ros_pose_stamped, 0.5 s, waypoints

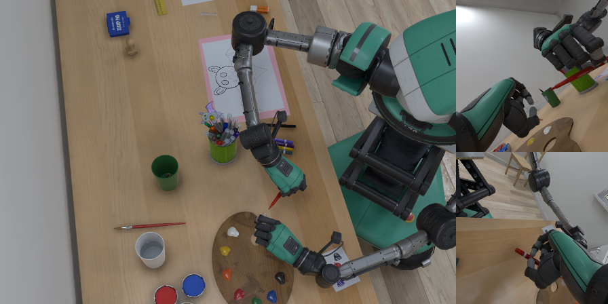R 461 -205 73, 1 0 -100, 0 100 0, 0, tips 18 35 107, 20 54 108, 6 45 63, -10 43 56, -22 42 51. L 606 -216 81, -1 -87 -50, 3 50 -86, 1, tips 18 -34 107, 19 -55 109, 6 -45 62, -10 -43 56, -22 -41 51. Camera 1096 22 1496, -39 -26 -88, -55 84 0
right_pose: {position: {x: 0.4607, y: -0.2047, z: 0.0727}, orientation: {x: 0.001, y: 1.000, z: -0.001, w: 0.004}}
right_gripper: {position: 0.0000}
right_thumb: {thumb_x: 0.0182, thumb_y: 0.0353, thumb_z: 0.1072}
right_index: {index_x: 0.0196, index_y: 0.0545, index_z: 0.1085}
right_middle: {middle_x: 0.0062, middle_y: 0.0451, middle_z: 0.0628}
right_ring: {ring_x: -0.0099, ring_y: 0.0433, ring_z: 0.0561}
right_little: {little_x: -0.0216, little_y: 0.0415, little_z: 0.0509}
left_pose: {position: {x: 0.6057, y: -0.2156, z: 0.0808}, orientation: {x: 0.017, y: 0.866, z: -0.499, w: 0.005}}
left_gripper: {position: 0.0008}
left_thumb: {thumb_x: 0.0183, thumb_y: -0.0345, thumb_z: 0.1067}
left_index: {index_x: 0.0185, index_y: -0.0552, index_z: 0.1087}
left_middle: {middle_x: 0.0065, middle_y: -0.0454, middle_z: 0.0624}
left_ring: {ring_x: -0.0098, ring_y: -0.0428, ring_z: 0.0559}
left_little: {little_x: -0.0219, little_y: -0.0414, little_z: 0.0511}

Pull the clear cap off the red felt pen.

right_pose: {position: {x: 0.4772, y: -0.2040, z: 0.0725}, orientation: {x: 0.001, y: 1.000, z: -0.001, w: 0.004}}
right_thumb: {thumb_x: 0.0195, thumb_y: 0.0438, thumb_z: 0.1029}
right_index: {index_x: 0.0206, index_y: 0.0469, index_z: 0.1037}
right_middle: {middle_x: 0.0070, middle_y: 0.0451, middle_z: 0.0631}
right_ring: {ring_x: -0.0103, ring_y: 0.0426, ring_z: 0.0564}
right_little: {little_x: -0.0216, little_y: 0.0416, little_z: 0.0516}
left_pose: {position: {x: 0.6006, y: -0.1171, z: 0.0855}, orientation: {x: 0.003, y: 0.932, z: -0.362, w: -0.020}}
left_gripper: {position: 0.0000}
left_thumb: {thumb_x: 0.0173, thumb_y: -0.0415, thumb_z: 0.1027}
left_index: {index_x: 0.0202, index_y: -0.0476, index_z: 0.1045}
left_middle: {middle_x: 0.0065, middle_y: -0.0455, middle_z: 0.0624}
left_ring: {ring_x: -0.0099, ring_y: -0.0430, ring_z: 0.0556}
left_little: {little_x: -0.0216, little_y: -0.0414, little_z: 0.0512}
